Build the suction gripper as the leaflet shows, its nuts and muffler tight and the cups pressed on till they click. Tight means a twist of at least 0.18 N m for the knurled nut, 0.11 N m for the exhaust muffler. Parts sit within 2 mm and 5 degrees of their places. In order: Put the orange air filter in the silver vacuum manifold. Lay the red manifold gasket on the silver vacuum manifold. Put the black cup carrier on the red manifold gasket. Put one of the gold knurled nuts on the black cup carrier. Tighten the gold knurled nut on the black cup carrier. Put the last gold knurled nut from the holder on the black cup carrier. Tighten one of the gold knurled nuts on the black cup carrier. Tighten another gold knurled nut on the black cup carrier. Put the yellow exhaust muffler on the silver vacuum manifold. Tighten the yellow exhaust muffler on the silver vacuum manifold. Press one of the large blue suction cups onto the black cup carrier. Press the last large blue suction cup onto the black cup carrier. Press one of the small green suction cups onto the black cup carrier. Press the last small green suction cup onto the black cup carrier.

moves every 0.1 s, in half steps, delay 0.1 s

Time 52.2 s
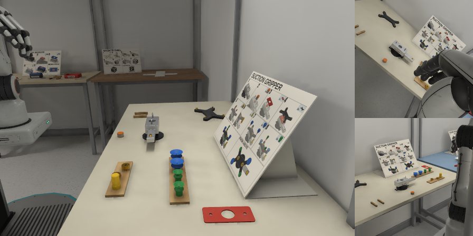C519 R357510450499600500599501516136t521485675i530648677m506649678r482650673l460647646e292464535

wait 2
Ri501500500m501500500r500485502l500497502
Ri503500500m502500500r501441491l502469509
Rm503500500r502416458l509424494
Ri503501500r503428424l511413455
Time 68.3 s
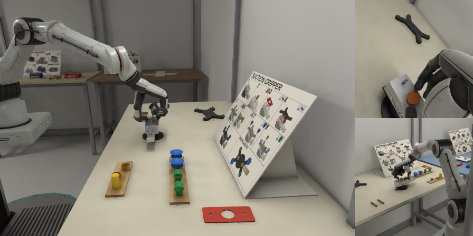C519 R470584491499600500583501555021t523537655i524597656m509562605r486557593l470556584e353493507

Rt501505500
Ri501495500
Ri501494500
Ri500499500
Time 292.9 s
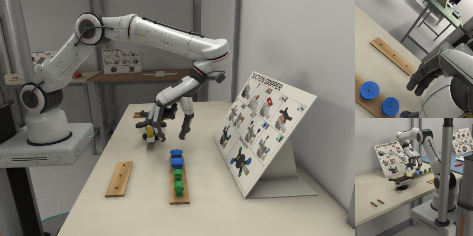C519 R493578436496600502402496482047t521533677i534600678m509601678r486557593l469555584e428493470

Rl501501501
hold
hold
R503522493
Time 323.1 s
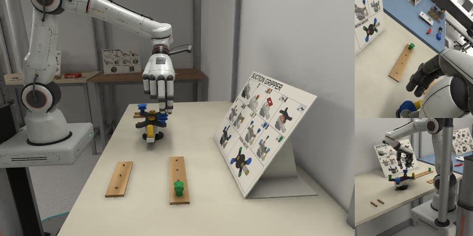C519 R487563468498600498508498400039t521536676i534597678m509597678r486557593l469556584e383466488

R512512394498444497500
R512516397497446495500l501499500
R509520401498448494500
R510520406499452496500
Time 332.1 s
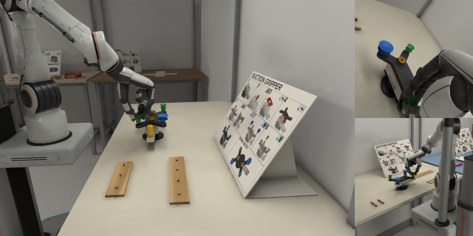C519 R459570471503600502573496569012t521547676i534580678m509581678r486561579l469560572e355464490

Rt501524492
Rm500488495
hold
R500510500
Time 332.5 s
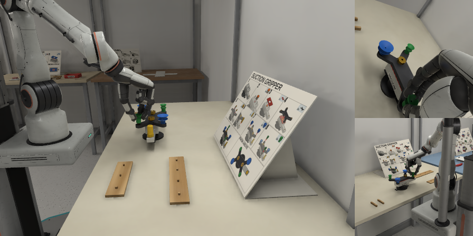C519 R459570471503600502573496569012t521548676i534580678m509581678r486561579l469560572e355464490

R500518500
R500522500
R498524501
R498520501
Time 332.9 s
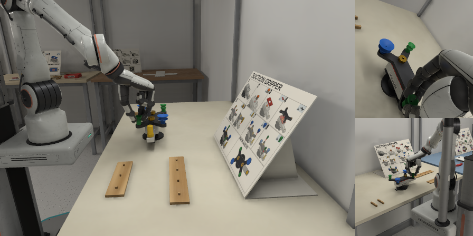C519 R459572471503600502573496568012t521547676i534580678m509581678r486561579l469560572e356464489

R500518500t503523492m499487494
R500508500501500502500
R500500500
R500498500
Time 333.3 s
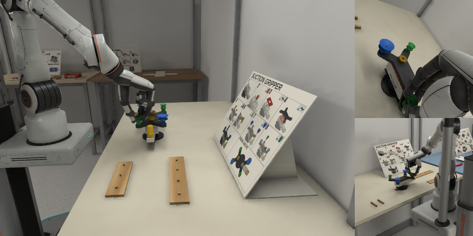C519 R459572471503600503573496568012t521547676i534580678m509581678r486561579l469560572e356464489

hold
hold
R500498500500498500500t501512496i499495498m500494497
R500498500500494500500t499500500i500499500m500499500
R500498500500492500500t500499500i500501500m500501500
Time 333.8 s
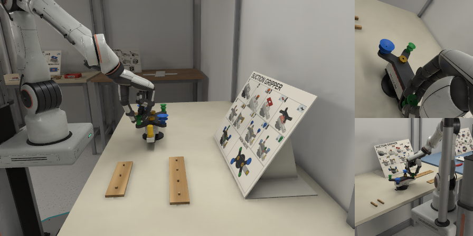C519 R459572471503600503572496569012t522547676i534580678m509581678r486561579l469560572e357464489

R498498501500494500500t500499500i500502500m500502500
R497496499500494500500t500499500i500502500m500503500
R499492498500492500500t500498500i500503500m500503500
R500484500t500492500i500511500m500512500r500498505l501498505
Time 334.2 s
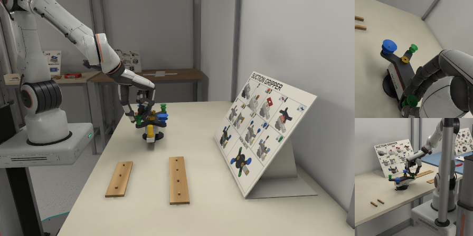C519 R459571471503600503568496573018t521544676i535583678m509584678r486561579l469560572e358464489

R500472500t500496500i499507500m500507499r500498506
R497454499t500492500i499510500m500510499r500499504l500499503
R493442500t500498500i499503500m500502500r500498507l501498506
R488444501499500503500t500493500i500507500m500506500r500498507l501498506
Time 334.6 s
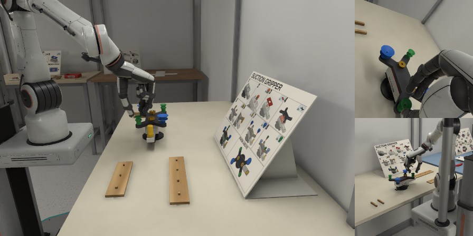C519 R458564471503600503567496574035t521537676i534593678m509594678r486559584l469558576e356464490

R484454501t500497500i500503500m500502500l500500504
R482464503499500503500t500492500i500508500m500508500r500500503l500500502
R482472503t500497500i500502500m500503500r500500503l500500502
R482474503499500503500t500492500i500507500m500507500
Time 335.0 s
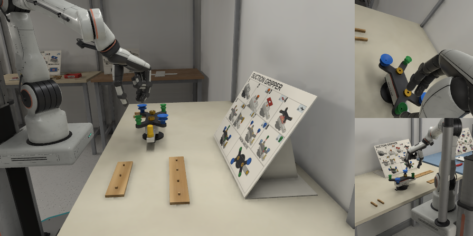C519 R455554471502600502567497574048t521531676i534600678m509600678r486557592l469556582e350465493

R482474503t500497500i500502500m500502500l501500502
R482472503498500501500t500492500i500508500m500507500l501500501
R482474503497500502500t500497500i500502500m500502500
R485474503t500493500i500507500m500507500
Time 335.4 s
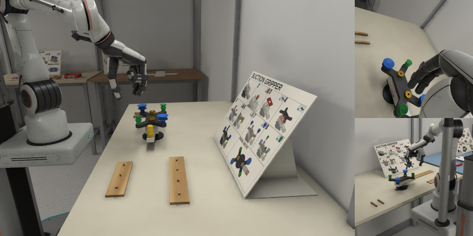C519 R451548472502600501567498574060t521525676i534606678m509606678r486557594l470556584e346466496

R484474501499500503500t500498500i500502500m500503500
R484474501499500503500t500493500i500507500m500508500
R484476501t500489500i500511500m500511500
R491486501499500503500t500484500i500516500m500515500
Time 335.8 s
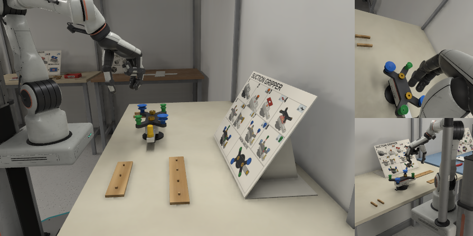C519 R447542473501600499567500574072t521519677i534612678m509612678r486557594l470556584e342467499

R497494499t500482500i500517500m500517500
Rt501482500i500517500m500517500
Rt501487501i500517500m500518500
Rt501485499i500517499m500517500
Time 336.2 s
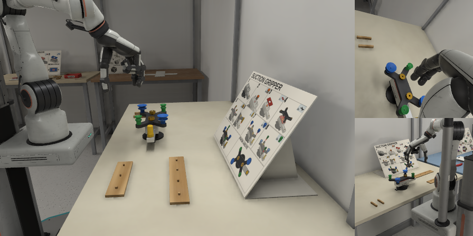C519 R446541473500600499567501574116t521497677i534634678m509634678r486557594l470556584e341468499

Ri500512499m500513500
hold
hold
hold
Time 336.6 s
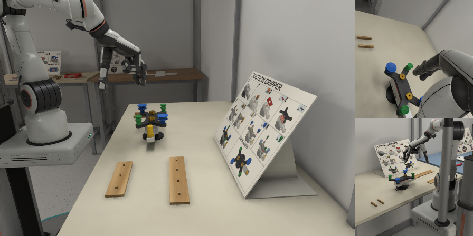C519 R446541473500600499567501574136t522485675i534648677m509649678r486557594l470556584e342468499

hold
hold
hold
hold
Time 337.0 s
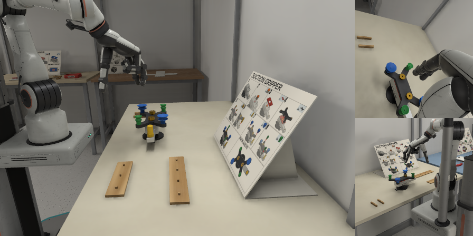C519 R446541473500600499567501574136t522485675i534648677m509649678r486557594l470556584e342468499

hold
hold
hold
hold
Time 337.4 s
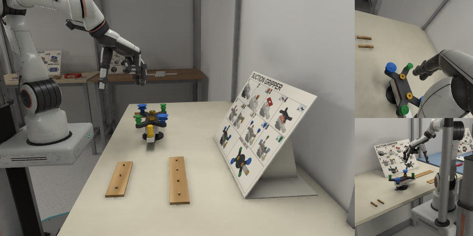C519 R446541473500600499567501574136t522485675i534648677m509649678r486557594l470556584e342468499

done
